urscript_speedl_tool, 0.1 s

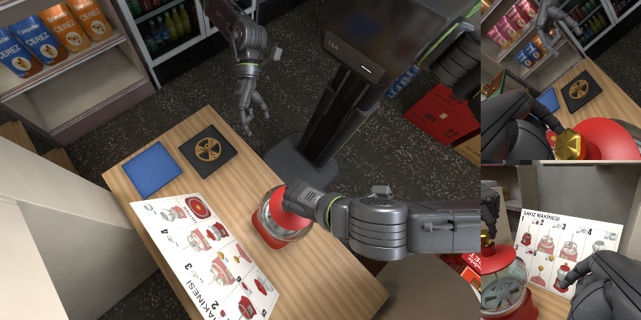R 42 504 325, 47 77 -43, -67 0 -74, 37, tips 12 5 104, 12 74 106, 6 36 62, -9 34 55, -18 32 50. L 122 496 115, 0 100 -1, 72 -1 -69, 17, tips 11 -19 104, 13 -61 106, 5 -37 52, -9 -36 47, -18 -35 43. Base. Camera 1667, -1 92 40, 100 1 0

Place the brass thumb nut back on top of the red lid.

speedl(in_tool([0.000, 0.000, 0.000, 0.00, 0.00, 0.00]), a=5) # right
rq_move(138) # right
set_thumb([0.000, 0.000, 0.000]) # right
set_index([0.000, 0.000, 0.000]) # right
set_middle([0.000, 0.000, 0.000]) # right
set_ring([0.000, 0.000, 0.000]) # right
set_little([0.000, 0.000, 0.000]) # right
speedl(in_tool([0.000, 0.000, 0.000, -0.01, 0.00, -1.91]), a=5) # left
rq_move(199) # left
set_thumb([-0.001, 0.018, 0.000]) # left
set_index([-0.001, -0.022, 0.000]) # left
set_middle([0.000, 0.000, 0.000]) # left
set_ring([0.000, 0.000, 0.000]) # left
set_little([0.000, 0.000, 0.000]) # left
set_base([0.000, 0.000, 0.00])
